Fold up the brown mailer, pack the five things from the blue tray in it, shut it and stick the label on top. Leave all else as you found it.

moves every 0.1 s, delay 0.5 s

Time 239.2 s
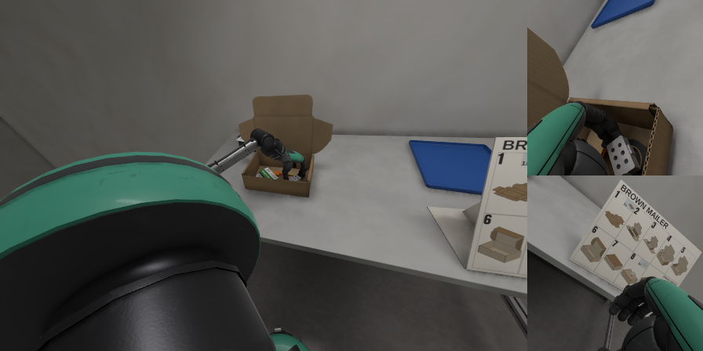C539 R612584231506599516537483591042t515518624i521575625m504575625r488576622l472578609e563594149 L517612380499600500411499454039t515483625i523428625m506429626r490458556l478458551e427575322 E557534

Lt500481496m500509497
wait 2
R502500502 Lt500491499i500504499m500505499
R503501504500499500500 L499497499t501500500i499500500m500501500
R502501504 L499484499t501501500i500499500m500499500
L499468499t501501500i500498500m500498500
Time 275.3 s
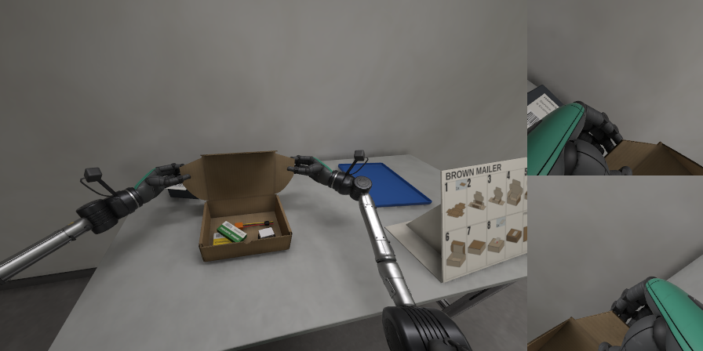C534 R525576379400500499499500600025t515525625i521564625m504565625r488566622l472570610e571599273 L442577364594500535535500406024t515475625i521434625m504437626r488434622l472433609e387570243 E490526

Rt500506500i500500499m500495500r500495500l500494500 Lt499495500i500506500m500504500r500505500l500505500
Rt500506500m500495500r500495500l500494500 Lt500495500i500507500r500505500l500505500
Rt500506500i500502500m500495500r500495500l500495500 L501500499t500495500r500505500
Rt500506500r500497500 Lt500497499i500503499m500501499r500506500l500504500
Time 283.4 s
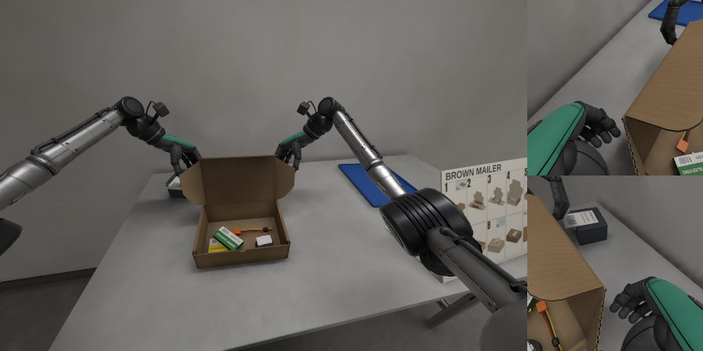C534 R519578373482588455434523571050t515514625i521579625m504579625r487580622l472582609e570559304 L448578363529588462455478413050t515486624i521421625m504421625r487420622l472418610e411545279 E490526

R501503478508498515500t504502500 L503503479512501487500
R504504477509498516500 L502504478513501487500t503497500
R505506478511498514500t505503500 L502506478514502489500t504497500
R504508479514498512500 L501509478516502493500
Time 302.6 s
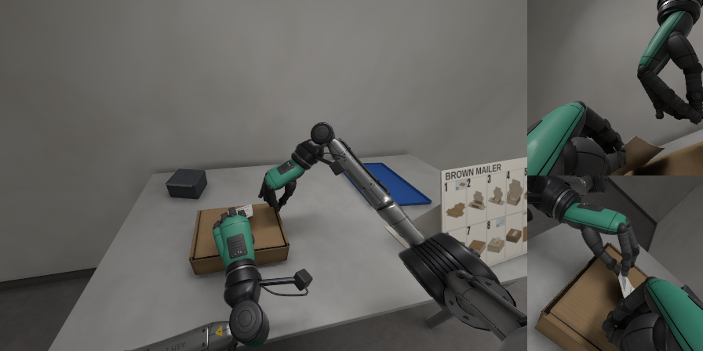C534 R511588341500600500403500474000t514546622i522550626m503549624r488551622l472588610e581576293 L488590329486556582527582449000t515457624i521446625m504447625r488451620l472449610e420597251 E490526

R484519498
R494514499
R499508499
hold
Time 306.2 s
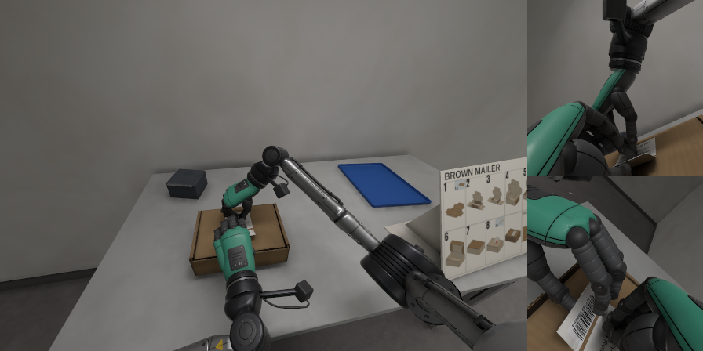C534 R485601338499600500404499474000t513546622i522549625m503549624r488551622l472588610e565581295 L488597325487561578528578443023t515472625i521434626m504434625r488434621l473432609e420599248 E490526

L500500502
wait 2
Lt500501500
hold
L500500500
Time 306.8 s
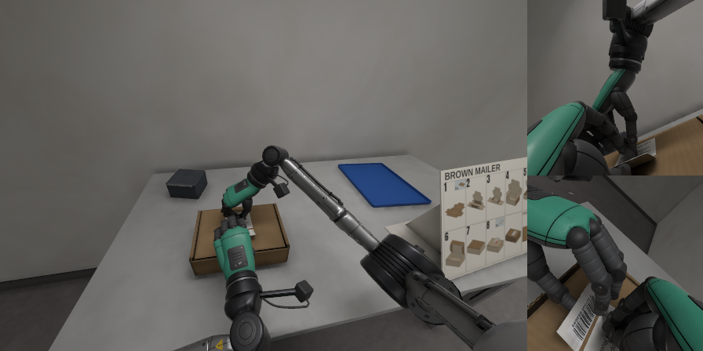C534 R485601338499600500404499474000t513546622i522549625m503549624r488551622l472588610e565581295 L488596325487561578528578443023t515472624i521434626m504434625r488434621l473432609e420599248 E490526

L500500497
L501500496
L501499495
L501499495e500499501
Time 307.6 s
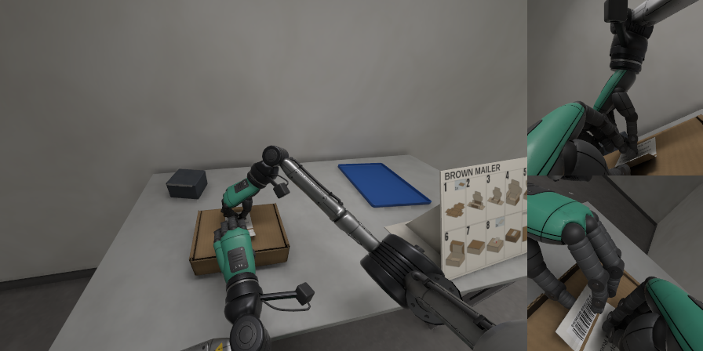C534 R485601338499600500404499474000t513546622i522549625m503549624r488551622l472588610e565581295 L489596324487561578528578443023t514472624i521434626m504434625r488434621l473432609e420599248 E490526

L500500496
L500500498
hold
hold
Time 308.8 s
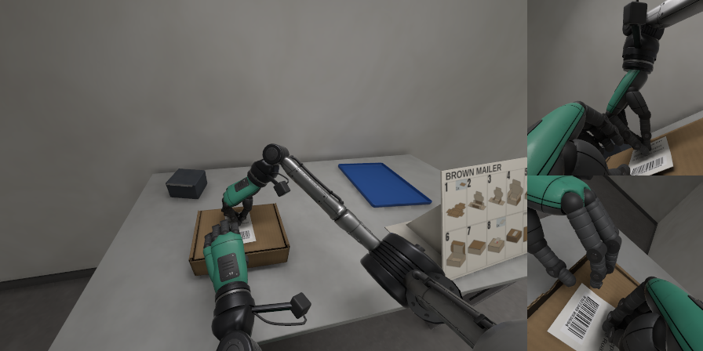C534 R486599338500600500403500474000t514546622i522550625m503549624r488551622l472588610e565580294 L484593319487562578528577443023t514473624i521434626m504434625r488434621l473432609e417598245 E490526

R498505510 L457482513e468471485
R500511503 L460483512e472472485
R500514499 L467485509e478475486
R501513499 L474488507e484479488
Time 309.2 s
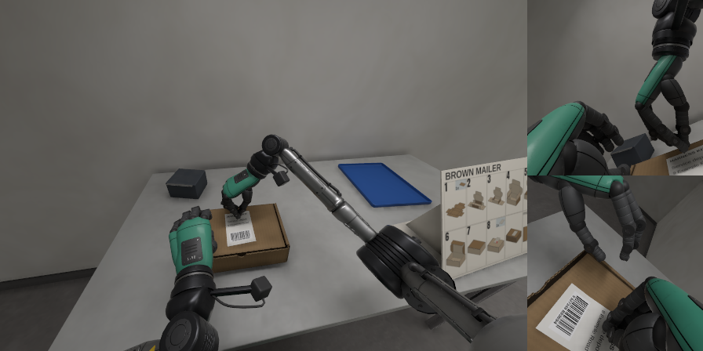C534 R485596342500600500403500474000t514546622i522550625m503549624r488551622l472588610e563577297 L467585322487562578528577443023t514473624i521434626m504434625r488434621l473432609e403591242 E490526

R500508500 L485493504
hold
R500499501
R500493501
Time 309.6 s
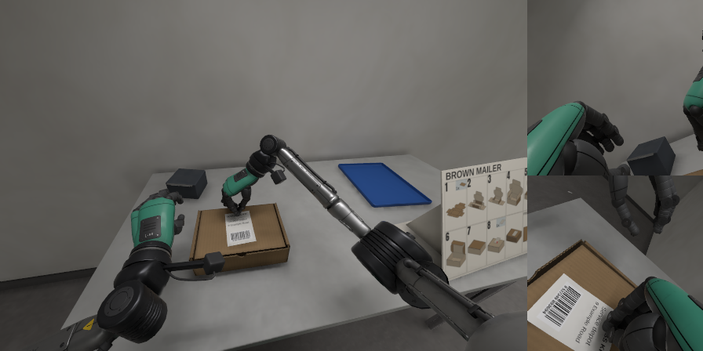C534 R484599345500600500403500474000t514546622i522550625m503549624r488551622l472588610e560576298 L450578327487562578528577443023t514472624i521434626m504434625r488434621l473432609e389578236 E490526

R500487501
R500485498
R502490487
R504497476
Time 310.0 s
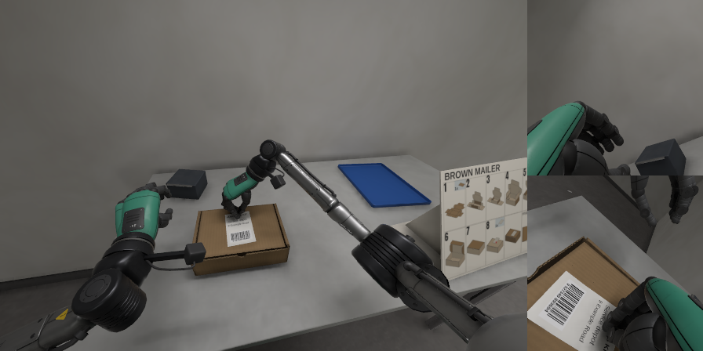C534 R484601345500600500403500474000t513546622i522550625m503549624r488551622l472588610e560577298 L444575329487562578528578443023t514472624i521434626m504434625r488434621l473432609e384573233 E490526

R506500469
R507500466
R506500468
R505501474
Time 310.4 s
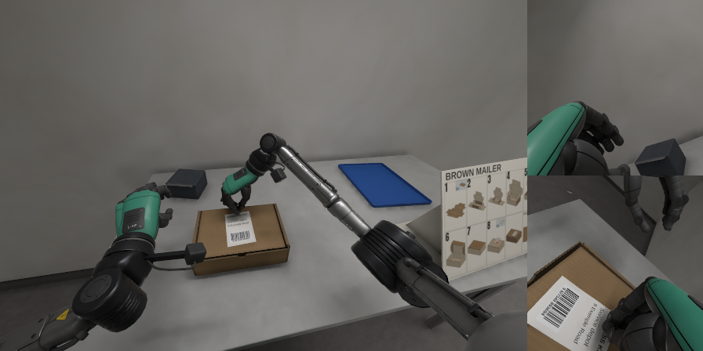C534 R484596345500600500403500474000t514546622i522550625m503549624r488551622l472588610e560575298 L445575329487562578528578443023t514472624i521434626m504434625r488434621l473432609e385573232 E490526

R503506485
R502511495
R500514499
R500514500
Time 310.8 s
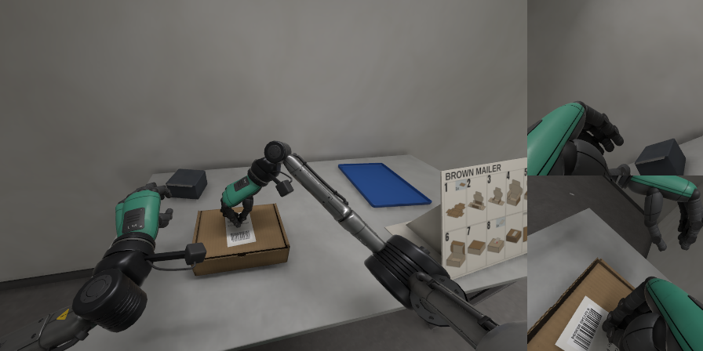C534 R486596331500600500403500474000t514546622i522550625m503549624r488551622l472588610e567581294 L445576329487562578528578443023t514472624i521434626m504434625r488434621l473432609e384573232 E490526

R500509500
R500501500
R500493501
R501483501
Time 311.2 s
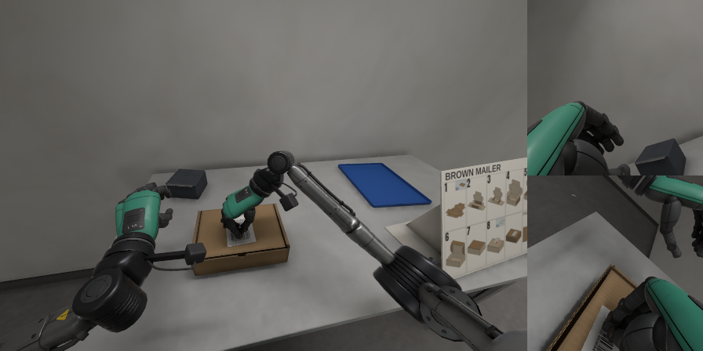C534 R488599326500600500403500474000t514546622i522550625m503549624r488551622l472588610e571584291 L445576329487562578528578443023t514472624i521434626m504434625r488434621l473432609e384573232 E490526

R504474501
R511473499
R523475501
R532479503
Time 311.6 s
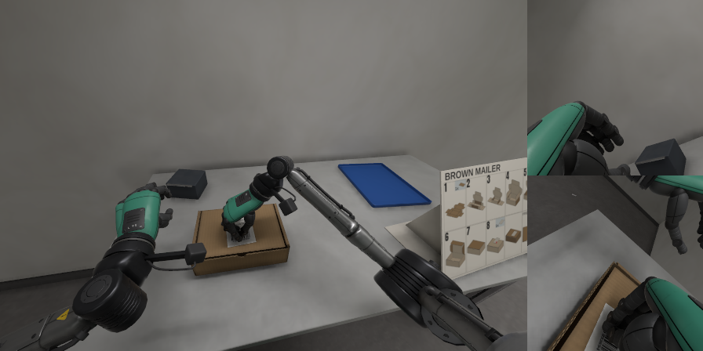C534 R488601326500600500403500474000t513546622i522550625m503549624r488551622l472588610e571585290 L445576329487561578528578443023t514472624i521434626m504434625r488434621l473432609e385573233 E490526

R531484504
R524488503
R513493501
R504497500
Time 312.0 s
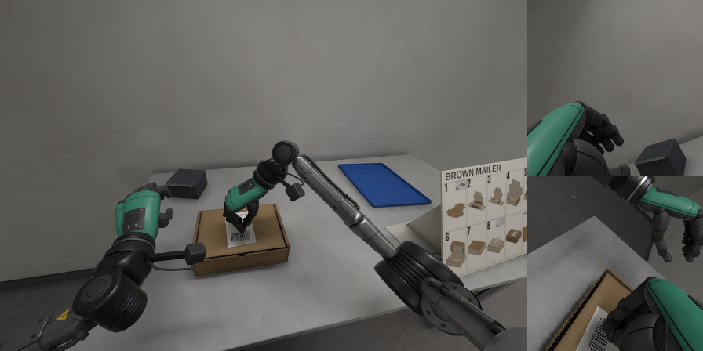C534 R491591326500600500403500474000t513546622i522550625m503549624r488551622l472588610e571582292 L445576329487562578528578443023t514472624i521434626m504434625r488434621l473432609e385573233 E490526

hold
hold
R513495501t505521489i498486493 L500492501t501503500i500497500m500497500r500497500l500497500
R527489502t503507496i499499499m500505500r500505501l500502499 L500485501t501508500i500491500m500491500r500491500l500491500
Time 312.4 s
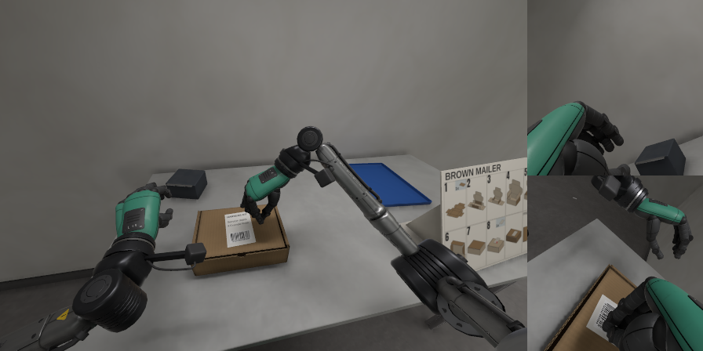C534 R502584328500600500403500474000t513546622i522550625m503549624r488551622l472588610e578580292 L444576329487562578528578443023t514472624i521434626m504434625r488434621l473432609e384573232 E490526

R537485504t502479503i501521502m499526503r499522503l500503499e527486496 L500481500t500513500i500486500m500486500r500486500l500486500
R541483505t501458503i502532501m499539502r497537501l501503499e532480496 L500483499t500517500i500483499m500485500r500485500l500483500
R538484505t501460503i501531500m501532500r499530500l501502499e529480495 L500489499t500517500i500483500m500484500r500483500l500485499
R529488504t500474499r500515498l500503499e524481495 Lt500512500i500489500m500489500
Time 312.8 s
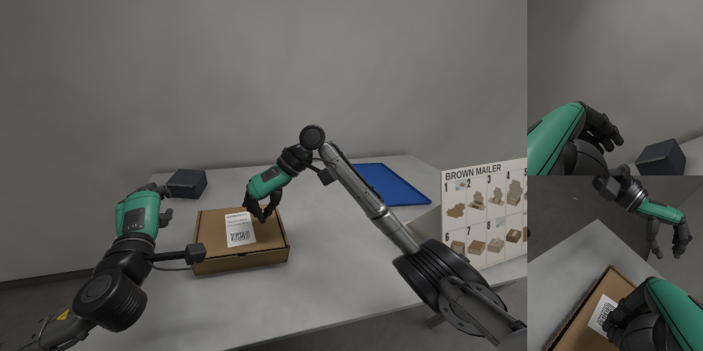C534 R503584327500600500404500474000t513546622i522550625m503549624r488551622l472588610e579579292 L445575329487562578528577443023t514473624i521434626m504434625r488434621l473432609e385573232 E490526

R516493502t501490499i500510498m501506498r501504499l500503499e515487497 Ll500496499
Rr501505498
Rm500502500r501505499
hold
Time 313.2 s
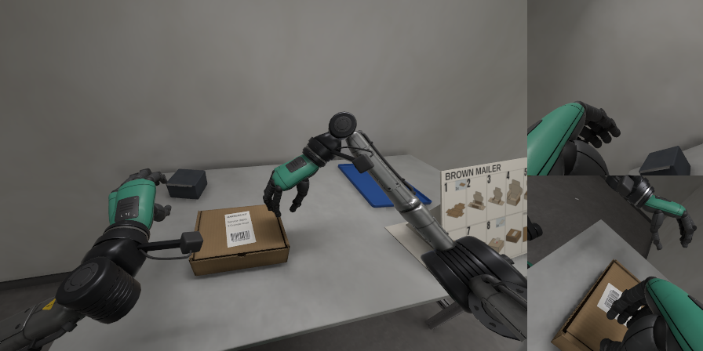C534 R519578330500600500403500474043t514520626i521576627m502580627r486578624l473590609e589574290 L444568329487562578528578443055t515488624i521418625m504418625r488418622l472413610e384571234 E490526

hold
hold
hold
hold
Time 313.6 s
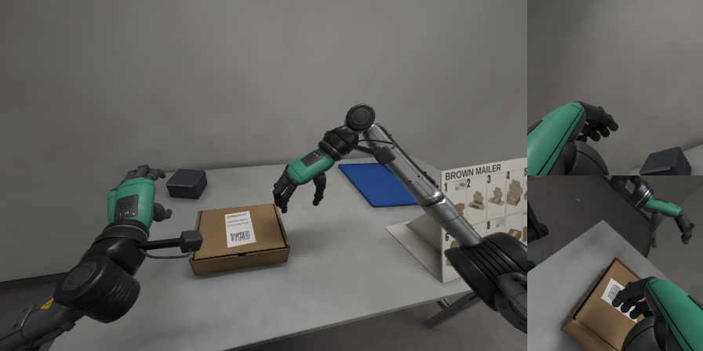C534 R525575330500600500403500474072t515503624i521590625m504590625r487589622l472593608e596569288 L444568329487562578528578443072t515497624i521410626m504410625r488409622l472408608e384571234 E490526

hold
hold
hold
hold
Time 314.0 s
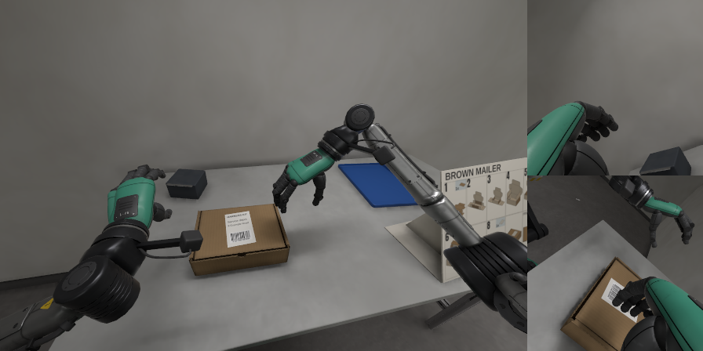C534 R525575330500600500403500474073t515503625i521590625m504591625r488591622l473593608e596569288 L444568329487562578528578443072t515497624i521410626m504410625r488409622l472407608e384571234 E490526

hold
hold
hold
hold
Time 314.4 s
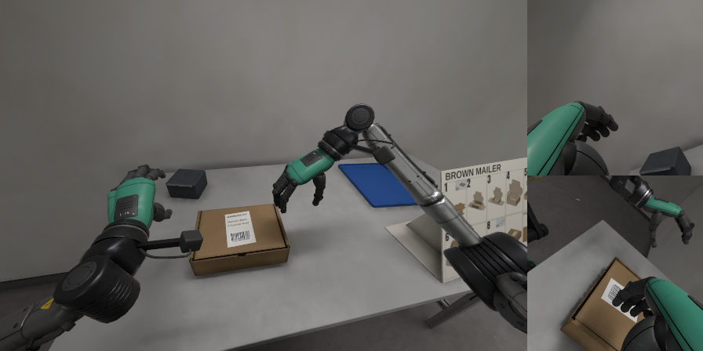C534 R525575330500600500403500474073t515503625i521590625m504591625r488591622l473593608e596569288 L444568329487562578528578443072t515497624i521410626m504410625r488409622l472407608e384571234 E490526

done
